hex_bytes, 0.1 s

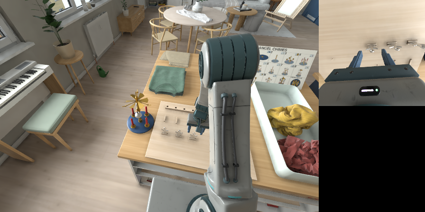R 198 683 425, 0 100 0, -98 0 20, 58. Base. Head 10 48. Camera 783, 0 74 67, 100 0 0

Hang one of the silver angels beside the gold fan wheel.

7F780286580080080079E800800800800800
